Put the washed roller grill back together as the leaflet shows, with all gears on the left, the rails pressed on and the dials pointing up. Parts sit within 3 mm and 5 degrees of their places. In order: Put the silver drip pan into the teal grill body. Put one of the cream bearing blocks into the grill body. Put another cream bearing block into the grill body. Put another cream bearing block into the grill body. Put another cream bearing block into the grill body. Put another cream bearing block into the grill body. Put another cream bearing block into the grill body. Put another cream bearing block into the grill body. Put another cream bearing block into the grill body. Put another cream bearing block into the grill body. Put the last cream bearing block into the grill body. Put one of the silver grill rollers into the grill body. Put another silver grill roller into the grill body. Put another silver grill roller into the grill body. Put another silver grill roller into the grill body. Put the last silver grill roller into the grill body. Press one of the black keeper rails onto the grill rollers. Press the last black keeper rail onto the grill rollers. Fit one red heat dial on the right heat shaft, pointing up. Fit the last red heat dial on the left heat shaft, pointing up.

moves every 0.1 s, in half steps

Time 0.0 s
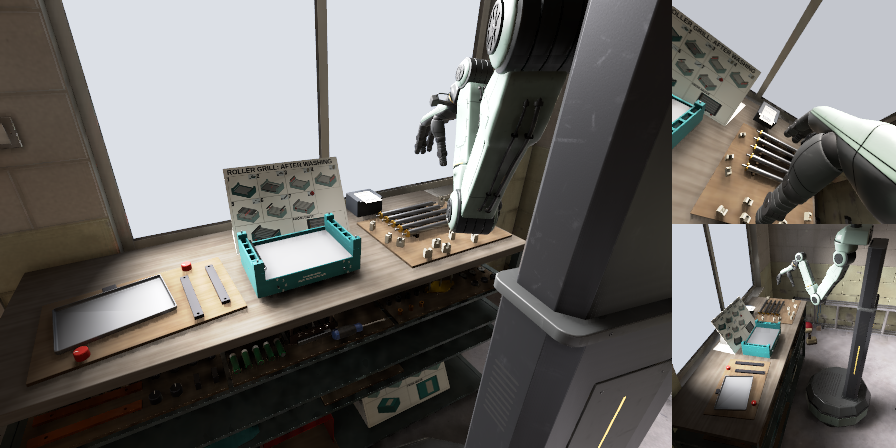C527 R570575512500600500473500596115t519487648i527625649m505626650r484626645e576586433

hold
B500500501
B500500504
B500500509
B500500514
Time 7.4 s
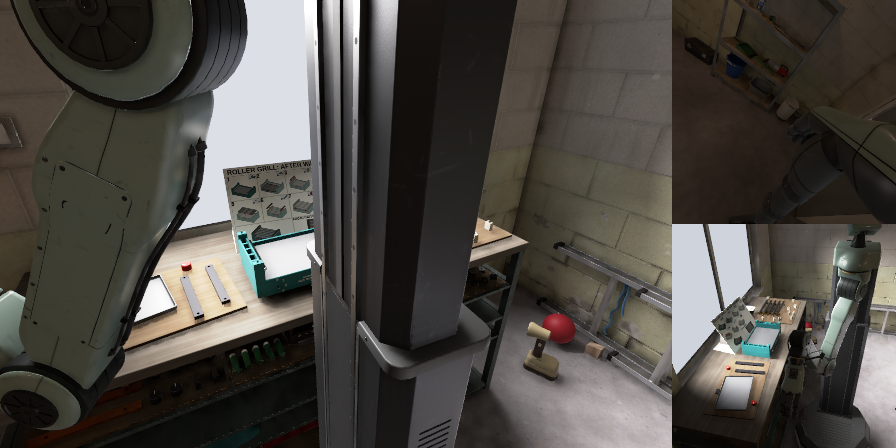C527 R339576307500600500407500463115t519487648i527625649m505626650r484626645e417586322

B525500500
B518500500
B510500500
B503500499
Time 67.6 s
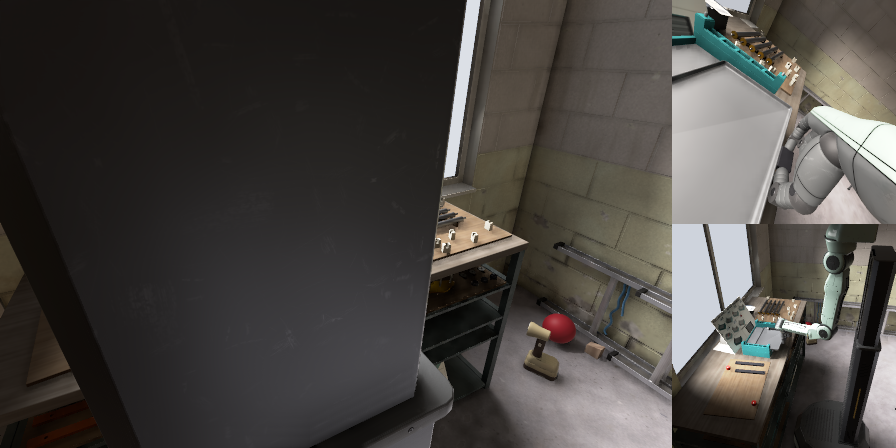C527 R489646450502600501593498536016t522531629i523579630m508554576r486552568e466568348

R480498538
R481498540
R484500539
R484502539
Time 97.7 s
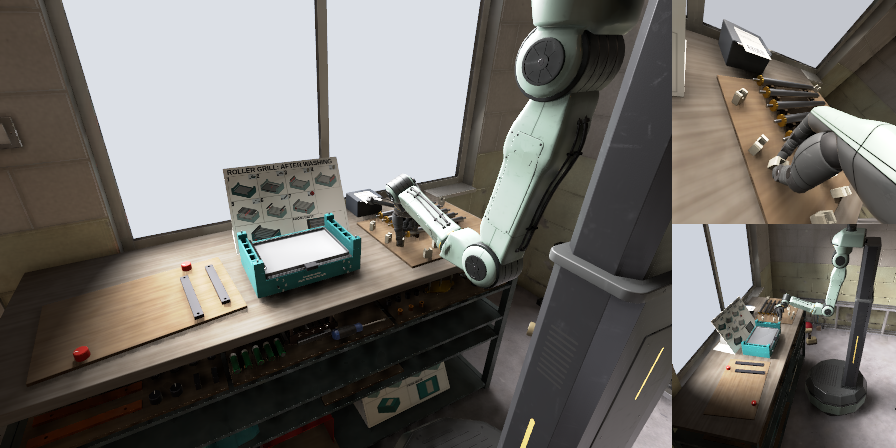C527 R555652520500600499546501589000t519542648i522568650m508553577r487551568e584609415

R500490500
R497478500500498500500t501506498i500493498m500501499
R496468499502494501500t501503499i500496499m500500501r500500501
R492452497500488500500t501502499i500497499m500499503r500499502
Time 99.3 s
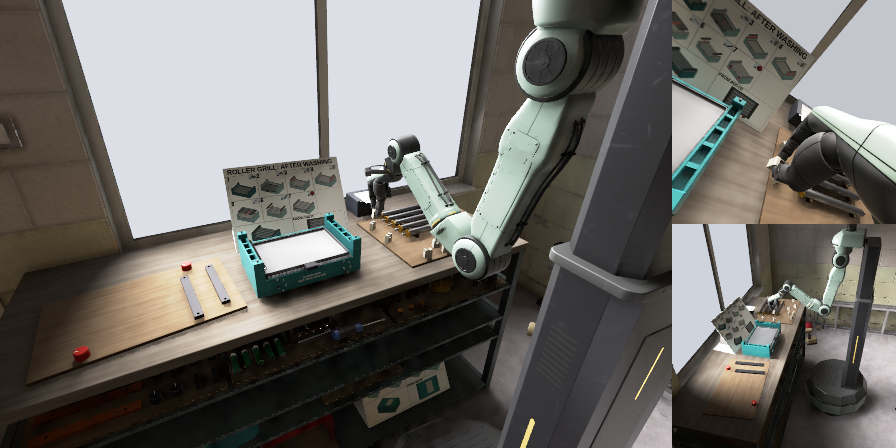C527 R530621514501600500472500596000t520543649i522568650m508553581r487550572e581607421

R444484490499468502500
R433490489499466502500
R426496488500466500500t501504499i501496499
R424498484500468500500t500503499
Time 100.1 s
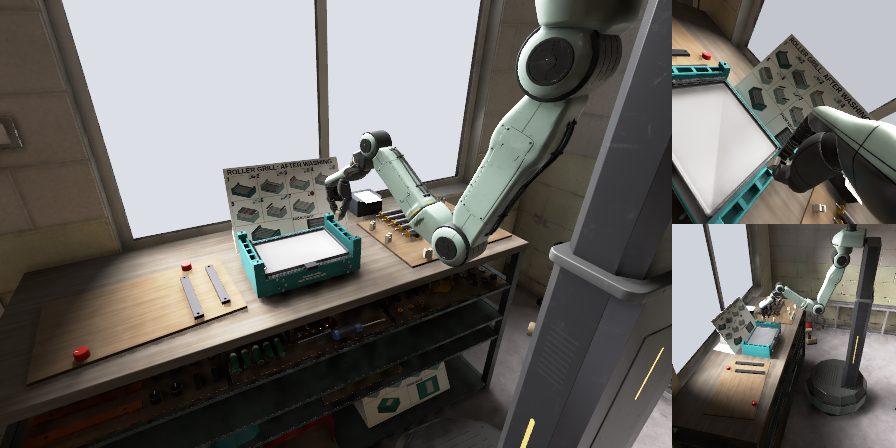C527 R498619506501600500428501569000t520543648i522568650m508553579r486551570e570604429

R425500486500468503500i501492498m500501497
R426500481500468503500m500501497r500501498
R426500478499468502500t501507498
R425498480499466502500t501508498
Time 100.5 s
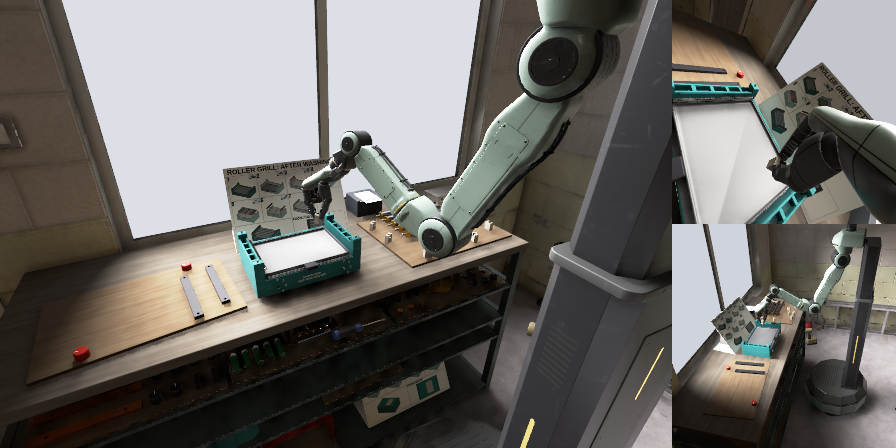C527 R481619501501600500413501549000t520543648i522567650m508554576r486552568e563600434

R425498483500466503500
R423500482500468503500
R423502482500468500500
R422502483500468500500
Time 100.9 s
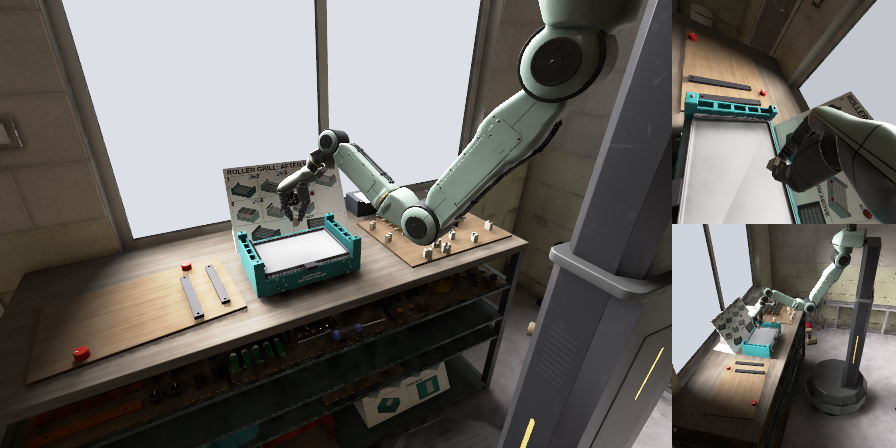C527 R463619497501600500403501525000t520543648i522567650m508554576r486552568e553595439

R424500487499468502500
R426498488499468502500
R427496487500468503500
R427498484500468503500
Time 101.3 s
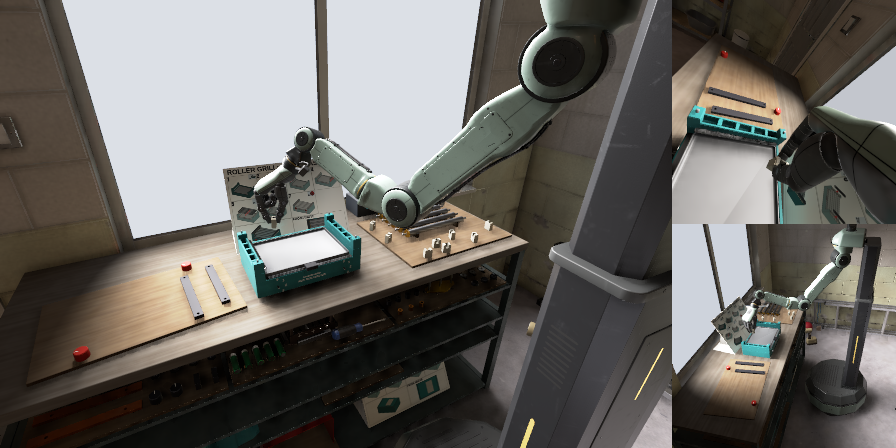C527 R446619493501600500400501499000t520543648i522567650m508554576r486552568e542586445

R425500483500468503500
R428500485499470502500
R434500490500472500500
R446506491502478501500
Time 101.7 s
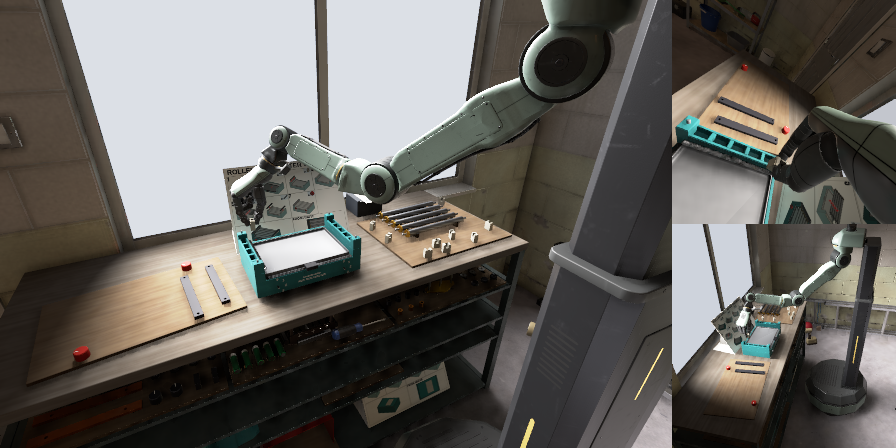C527 R431619490501600500403501476000t520543648i522567650m508554576r486552568e529573451

R458514493500484503500
R470518493500490503500
R481516495502494501500
R490512500500496500500
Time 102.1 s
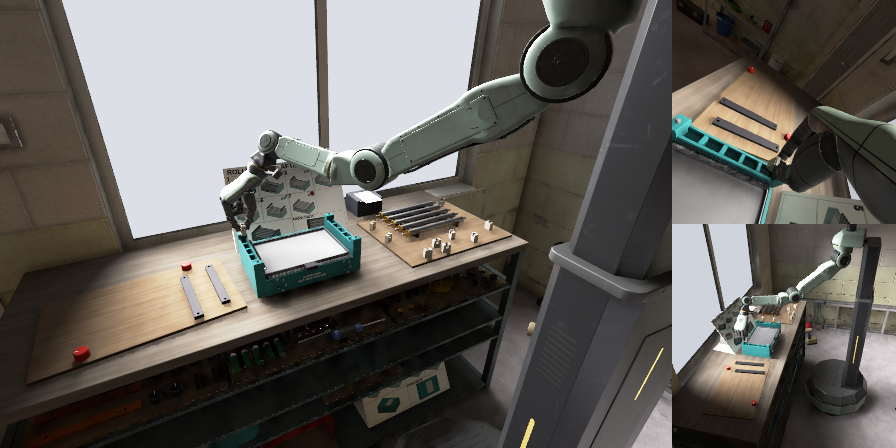C527 R425623488501600501405501469000t520543648i522567650m508554576r486552568e523565453

R497504500t500506498i501494497
Ri501494498
Rt500503499i500497499m500499501r500499501
Rt500502499i500498499m500499503r500499502
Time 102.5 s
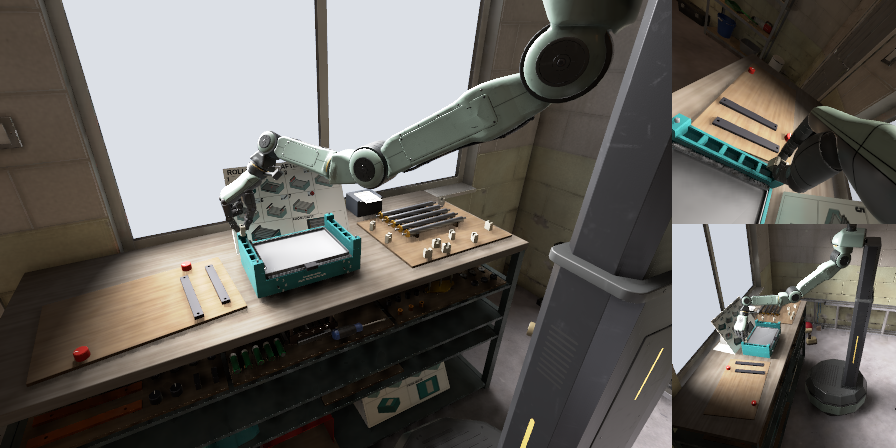C527 R425623488501600500405501469000t520543648i522568650m508554577r487551568e522564453

R500500500504498501500m500499504r500499503
R500502497508496499500r500499503
R501506496510496497500m500500502
R502512497507496498500
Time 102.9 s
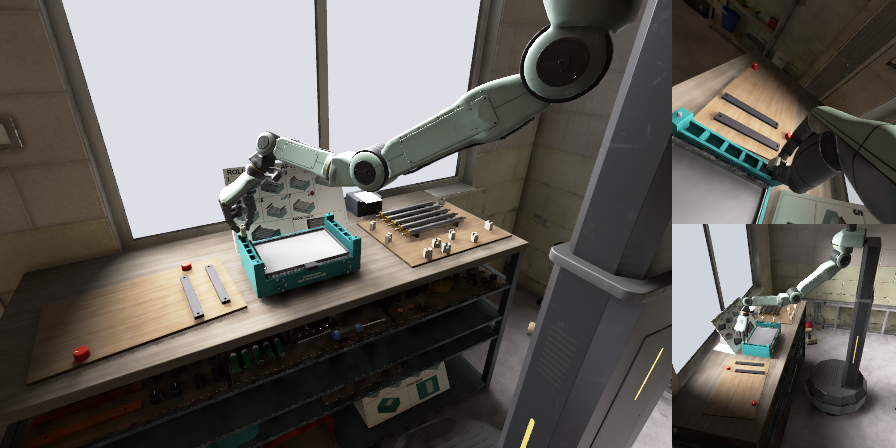C527 R425624488502600506406503466000t520543648i522568650m508553580r487550572e522565451

R501514498504498498500
R500514500
R498512499
R498510499
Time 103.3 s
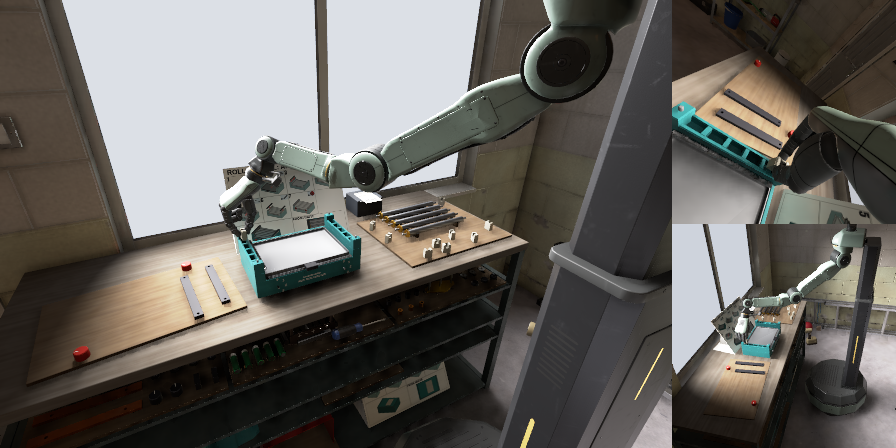C527 R425627488502600507406505466000t520543648i522568650m508553581r487550572e522565451

R500506500
hold
hold
hold
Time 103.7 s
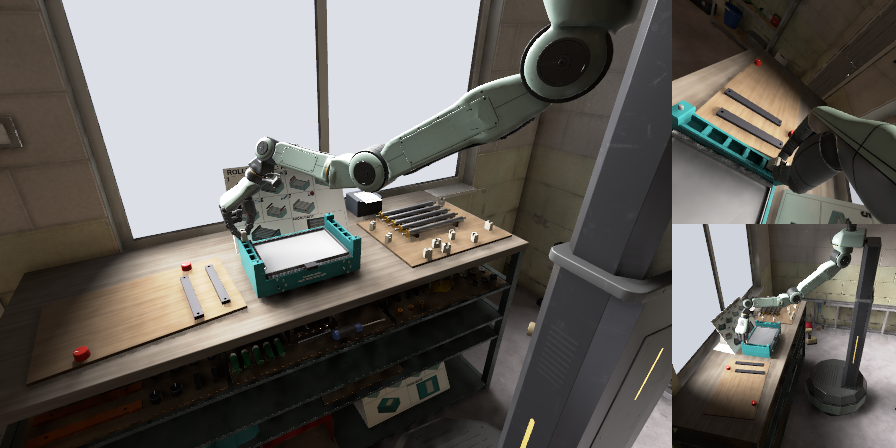C527 R425628488502600507406505466000t520543648i522568650m508553581r487550572e522565451

R500502500503500500500
R501504498506498499500
R501508498
R500512500501500498500
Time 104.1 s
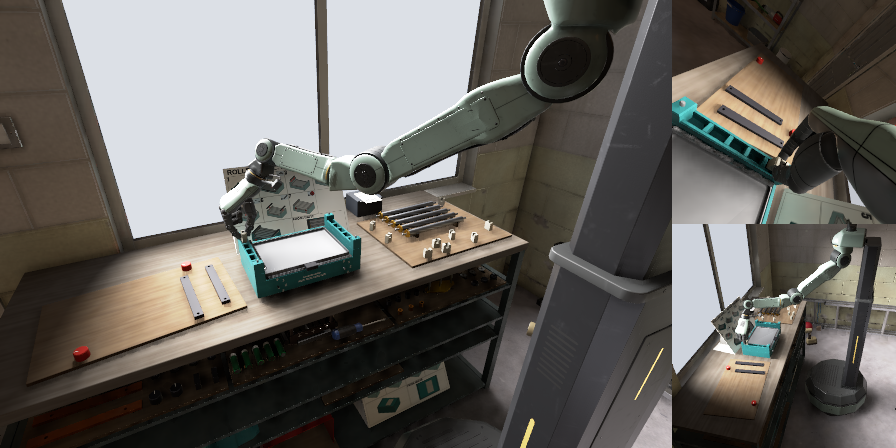C527 R425629487503599510406506465000t520543648i522568650m508553581r487550572e522566450

R500512500
R500510500
R502508501
R500506500
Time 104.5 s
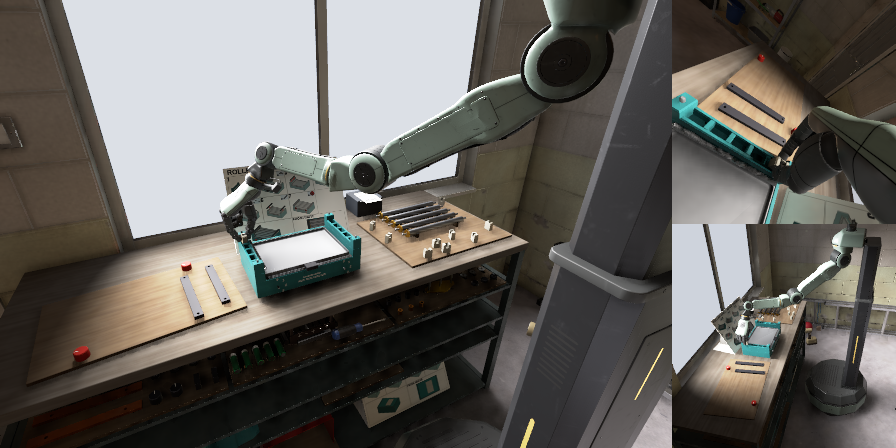C527 R425631487503599510406506465000t520543648i522568650m508553581r487550572e522566450

hold
R501502498
hold
Rt501503500m500500501r500500501
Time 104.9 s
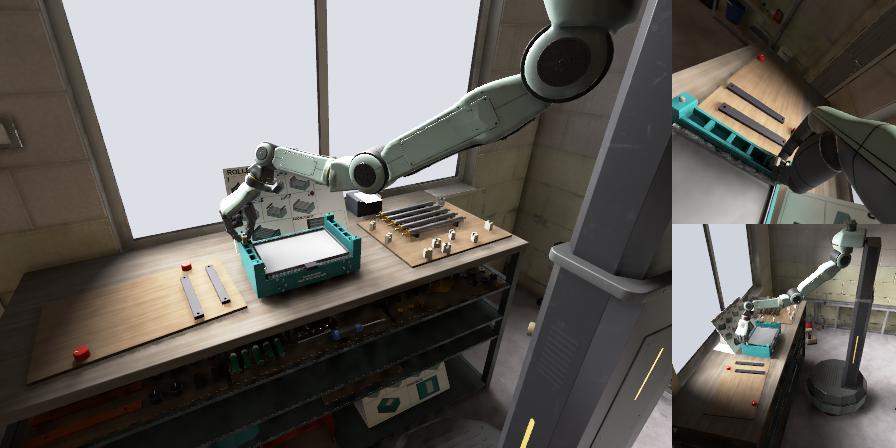C527 R425631487503599510406506465000t520542648i522568650m508553581r487550572e522566450

hold
Rt500501500i500499500m500500499r500500499
Rt500500499i500501500m500500499r500500499
Rt500499499
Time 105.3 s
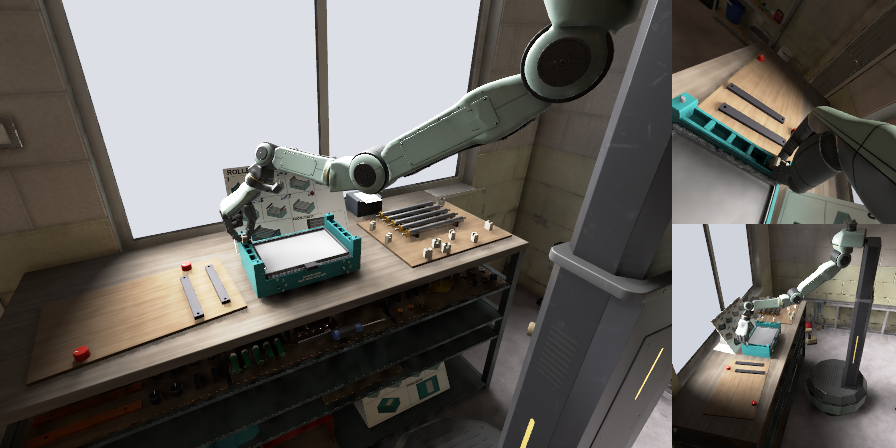C527 R425631487503599510406506465000t520542648i522568650m508553581r487550572e522566450

Rt500499500i500502500
Rt500499500
Rt500497500i499504500
Rt500492500i499510500m500500502r500499503
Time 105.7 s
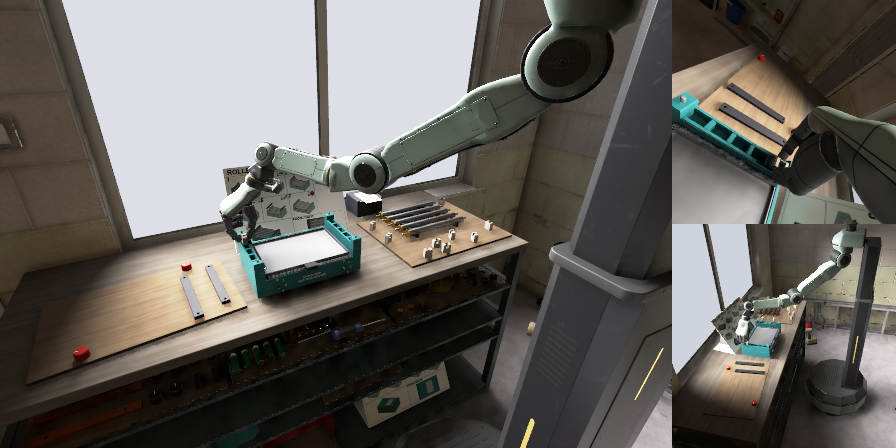C527 R425632487503599510406506465004t520539648i521571649m508553581r487550572e522566450

Rt500491500i498514500m500498504r500499505
Rt500494501m500498505r500499506
Ri499503501m500499504
Rm500500503r500500503
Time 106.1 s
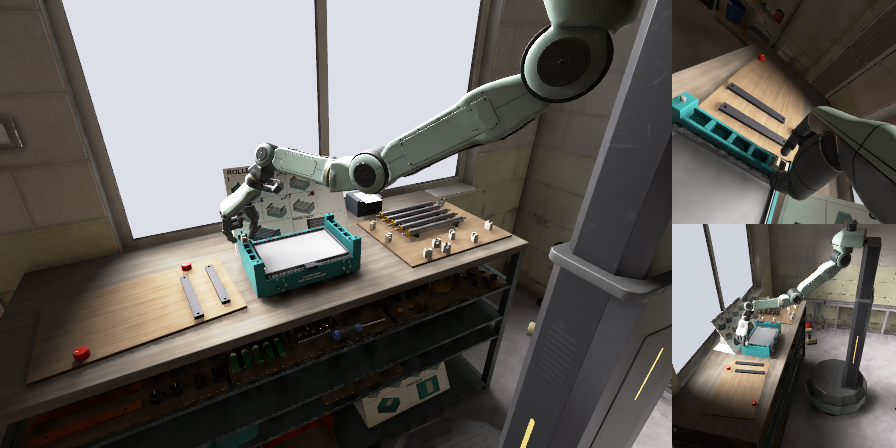C527 R425632487503599510406506465017t519531649i520583650m508551586r487549578e522566450

Rm500500503
Rm500501502
Rm499501502
hold
Rm500501501
R500498500t500499500
R500492500
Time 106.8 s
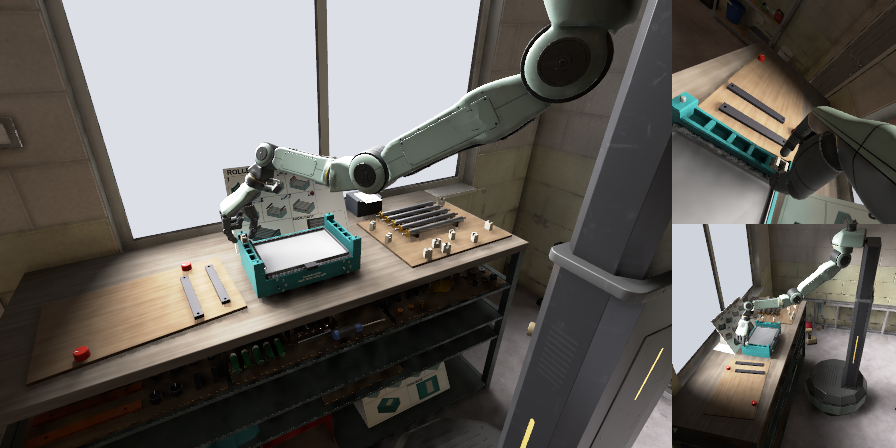C527 R425631487503599510406506465017t519531649i520582650m508552589r487549579e522566450

R500482500
R508470503500502500500
R521460509500504500500
R543460513500508500500
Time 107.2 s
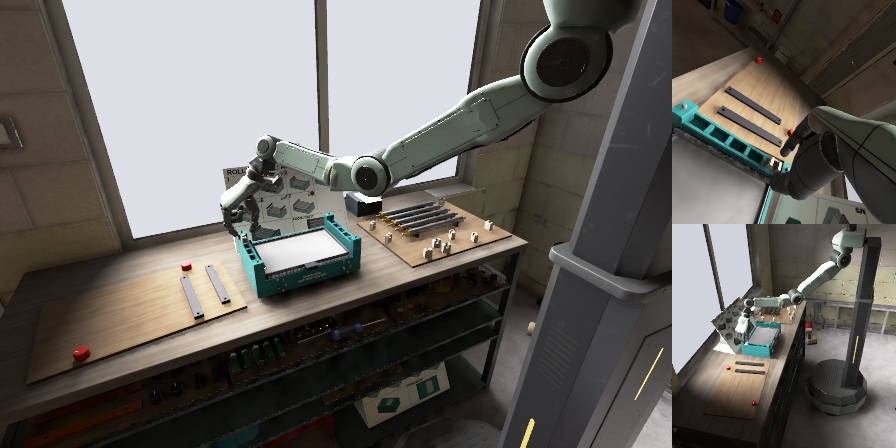C527 R427625488503599510406506467018t519530649i520581650m508553590r487549579e524569450

R559466515499512502500
R573478520497516500500
R584490529497520500500
R591498532497524500500
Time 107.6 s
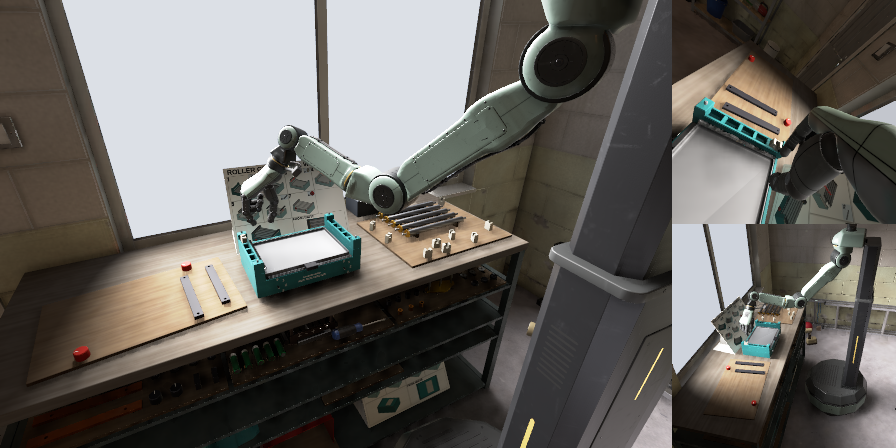C527 R443619493502600509402504478018t519530649i520581650m508553590r487549579e536580448

R597502531497524500500
R597502531497524500500
R594502532497524498500
R591504529497524498500
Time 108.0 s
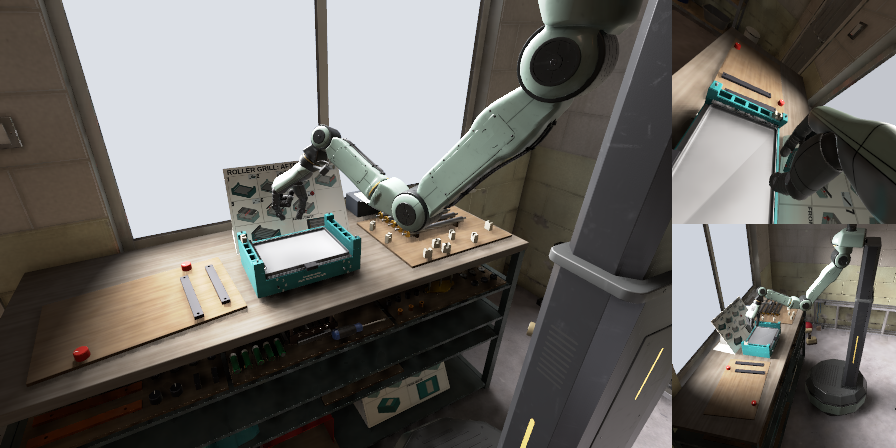C527 R464619501503600507400503497018t519530649i520581650m508553590r487549579e549590446

R589506528497524500500
R591506529497524500500
R591504529497524500500
R594502529498524499500
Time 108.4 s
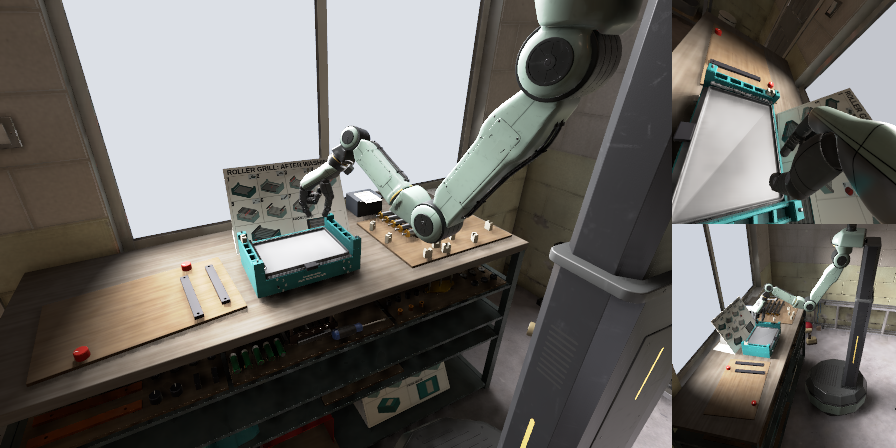C527 R484620507502600505401501516018t519530649i520581650m508553590r487549579e561597443

R597502529498526499500
R597506529497526500500
R598508530497524500500
R594516532497522500500
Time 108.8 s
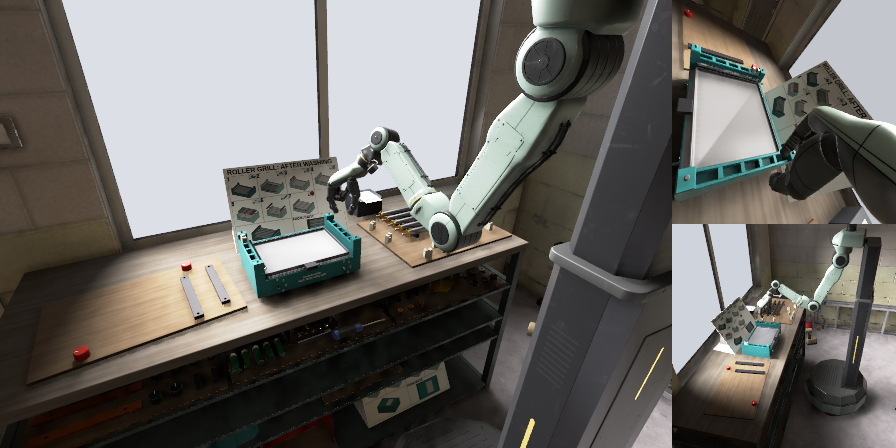C527 R506621514502600502406501535018t519530649i520581650m508553590r487549579e572601439

R588528532500522500500
R587538528498522499500
R586540526498522499500
R583540526500522500500
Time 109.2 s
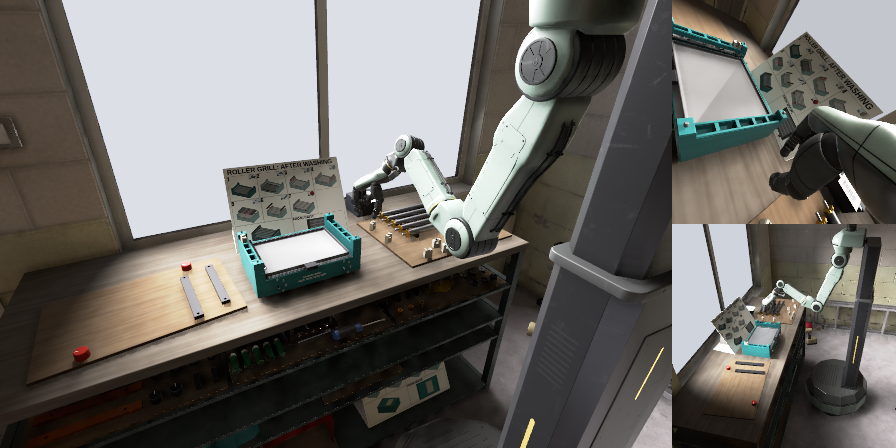C527 R525628521501600501413501550018t519530649i520581650m508553590r487549579e580604435

R581540526499522502500
R564542521499518502500
R540548513500512500500
R522544507
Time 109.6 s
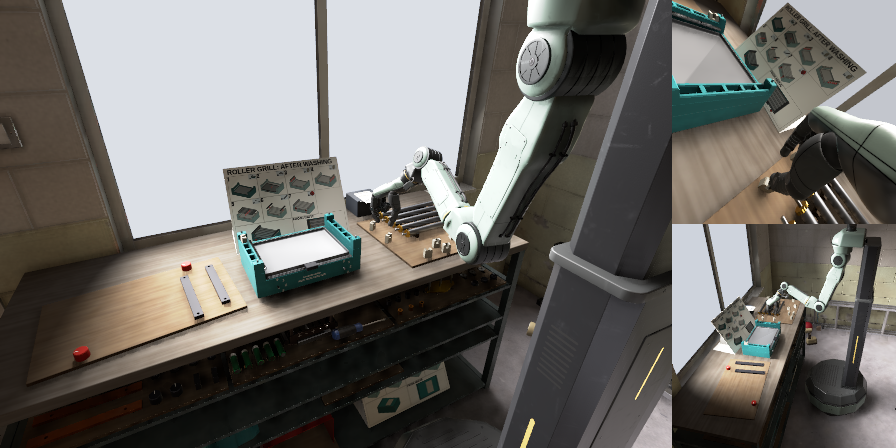C527 R539638526499600500421500561018t519530649i520581650m508553590r487549579e585605431

R513534503501502498500
R509522502
hold
hold
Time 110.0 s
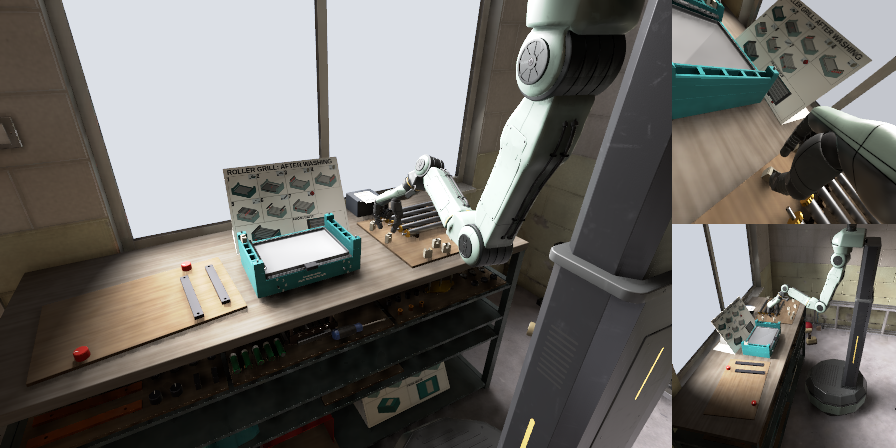C527 R541643526500600500422500562018t519530649i520581650m508553590r487549579e586606430

hold
R504506501
R509514502
R512520504
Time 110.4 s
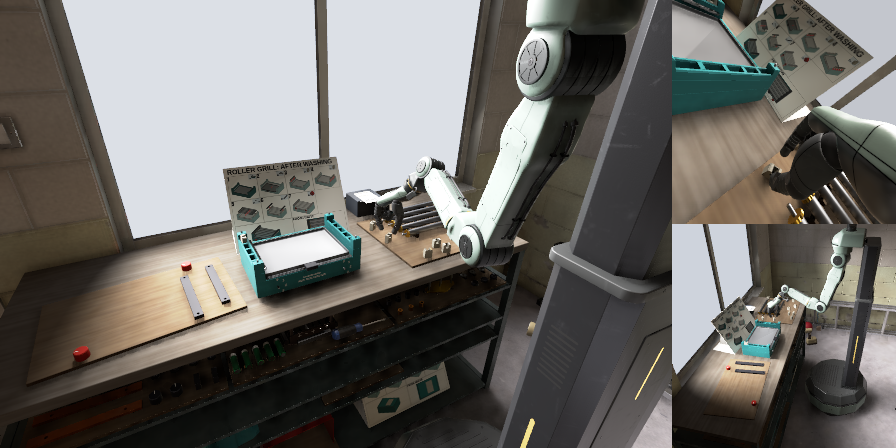C527 R543645527500600500422500562018t519530649i520581650m508553590r487549579e586606429

R511524506
R506526502
R501524498
R501518498
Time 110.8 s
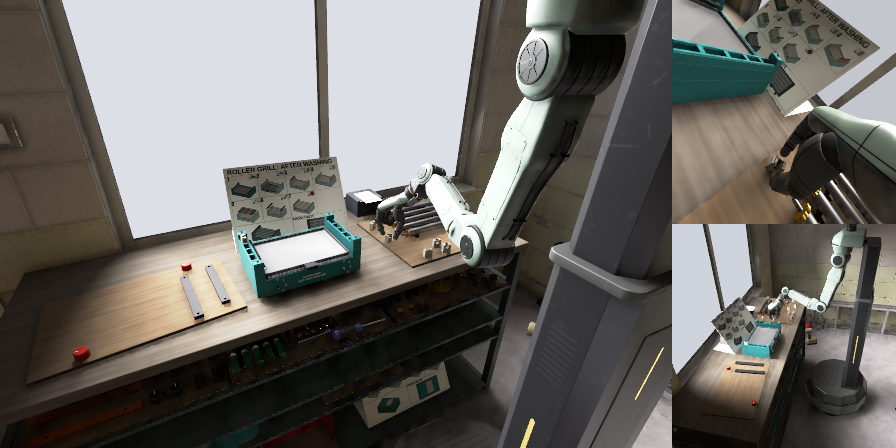C527 R544651527500600500422500562018t519530649i520581650m508553590r487549579e586606429

R503514500
R503508500
hold
R500500500
hold
Rt500503500i500497500
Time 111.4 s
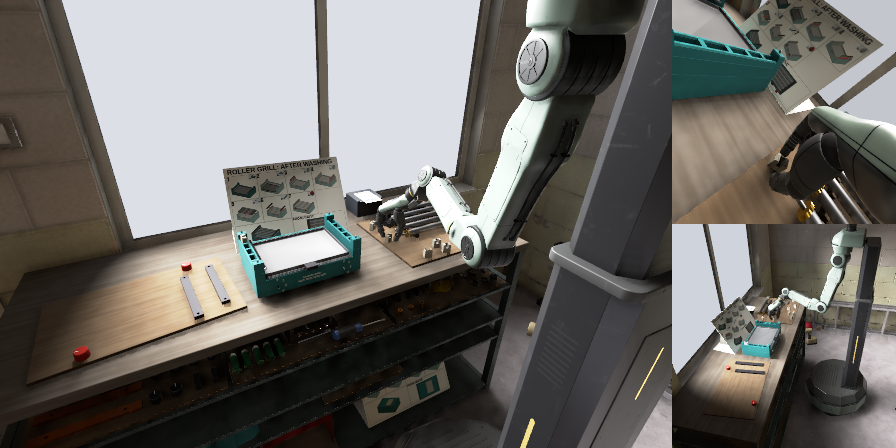C527 R544652527500600500422500562018t519530649i520581650m508553590r487549579e587606428

R496500502t500506500i501494500
R493500502t500506500i501493500
Rt500506500i501493500
Rt500505500i501494500
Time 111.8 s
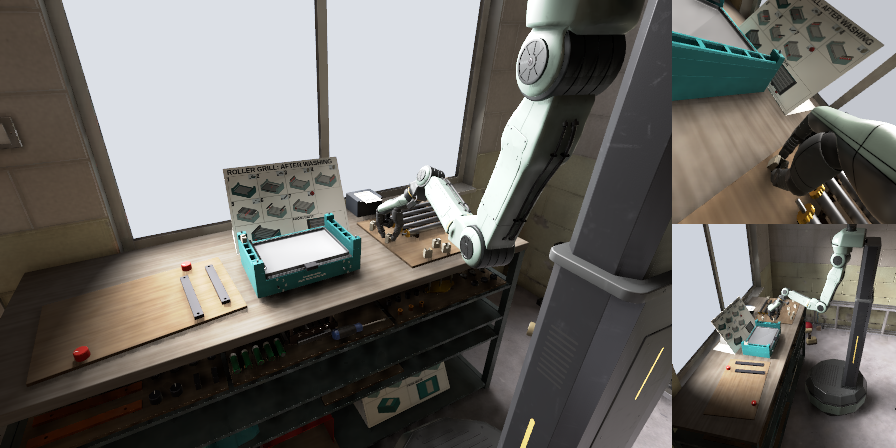C527 R544652527500600500422500562007t520537649i521574651m508553590r487549579e586606429

Rt500505500i501494500
Rt500505500i501494500
Rt500502499i500497499
Rt500505498i500494498m500500499r500500499
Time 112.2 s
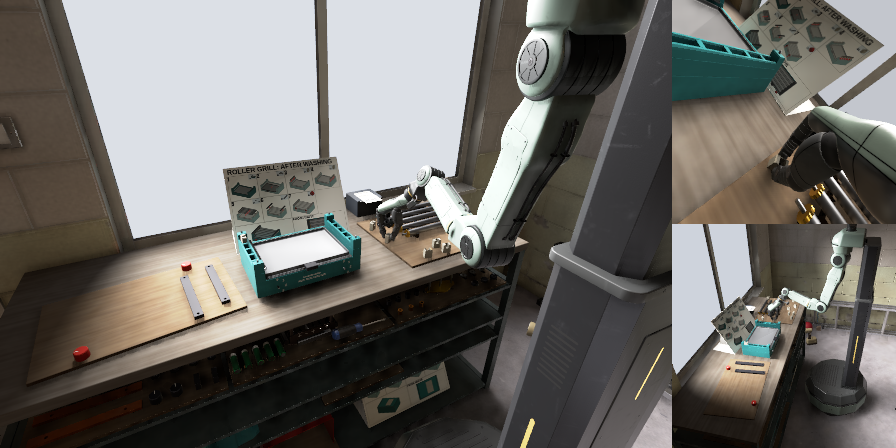C527 R544652527500600500422500562002t519540649i522570651m508553590r487549579e586606429

Rt501510497i501491497m500499496r500500496
hold
Rt501511497i501491497m500500496r500500496
Rt501510497m500500496r500500497
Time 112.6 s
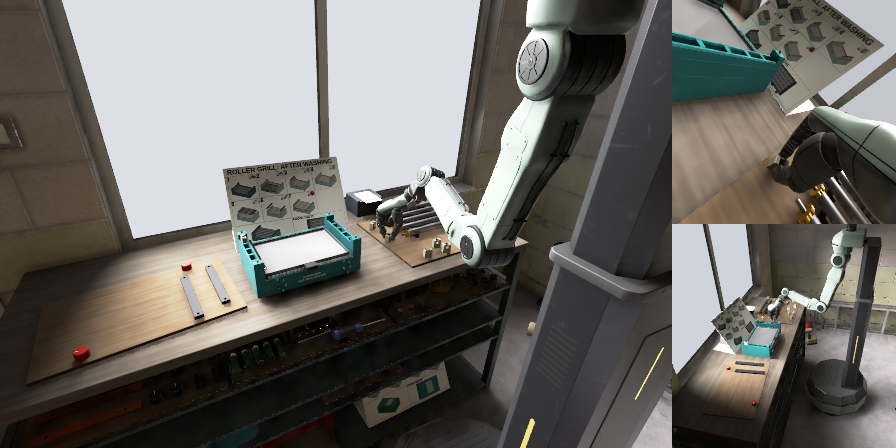C527 R544652527500600500422500562000t519541649i522569650m508552585r487549575e586606429

Rm500500496r500500497
Rm500500496r500501497
R499494502
R499486502m500500496r500501497
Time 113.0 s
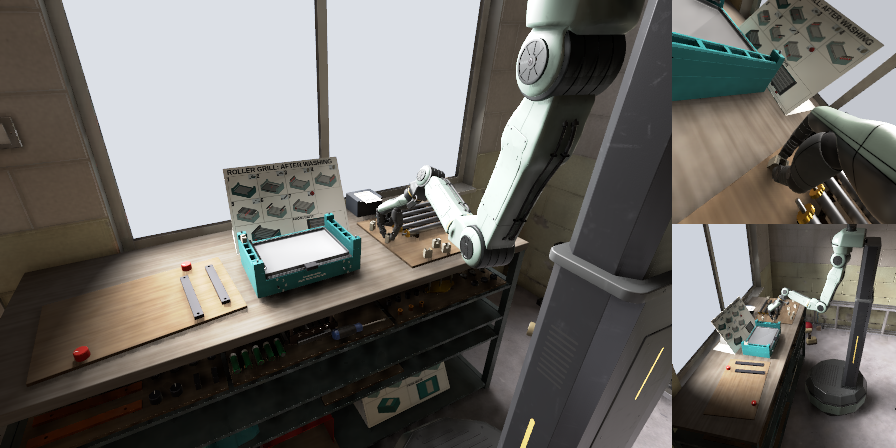C527 R543652528500600500422500562000t519541649i522569650m508552580r487550571e586606429

R497474500500498500500
R497464500m500501497r500501497
R492452497498494499500
R482444491498490499500
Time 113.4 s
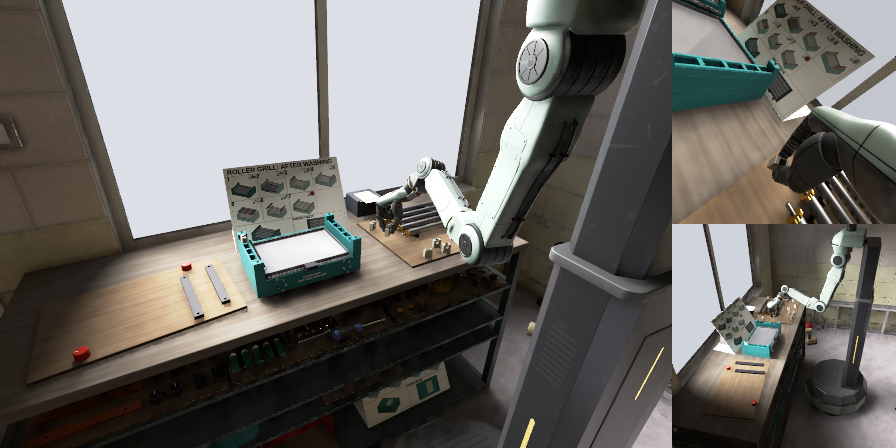C527 R543644527500600500420500560001t519541649i522569650m508553577r487551568e586605431

R458442486500486500500
R437444480500484500500
R427448474498482499500
R425454470497482500500
